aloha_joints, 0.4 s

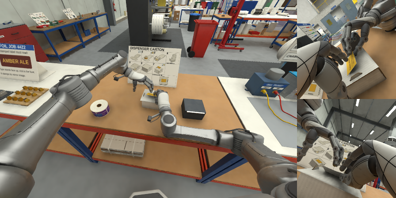R joints 34 40 -67 109 -47 -71 109, 656 -106 950, 81 14 -57, 59 -17 79, 4, tips 17 41 134, 27 62 136, 8 61 138, -11 47 61. L joints 77 20 -56 41 126 -80 -81, 718 -35 949, -11 -32 -94, 31 89 -34, 104, tips 6 31 123, 25 -101 135, 6 -100 135, -11 -102 132. Torso joints 724. Base. Camera 139 -9 1427, 72 -7 -69, -9 -100 0
[1.350, 0.344, -0.970, 0.714, 2.196, -1.393, -1.418, 1.00, 0.006, 0.031, 0.123, 0.025, -0.101, 0.135, 0.006, -0.100, 0.135, -0.011, -0.102, 0.132, 0.595, 0.694, -1.167, 1.909, -0.821, -1.236, 1.896, 0.04, 0.017, 0.041, 0.134, 0.027, 0.062, 0.136, 0.008, 0.061, 0.138, -0.011, 0.047, 0.061, 0.724, 0.000, 0.000, 0.000]

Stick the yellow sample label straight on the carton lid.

[1.350, 0.344, -0.970, 0.715, 2.196, -1.393, -1.417, 1.00, 0.006, 0.032, 0.123, 0.025, -0.100, 0.136, 0.006, -0.100, 0.135, -0.011, -0.102, 0.132, 0.599, 0.689, -1.163, 1.889, -0.820, -1.223, 1.904, 0.04, 0.018, 0.041, 0.134, 0.027, 0.062, 0.136, 0.008, 0.062, 0.138, -0.011, 0.046, 0.061, 0.724, 0.000, 0.000, 0.000]
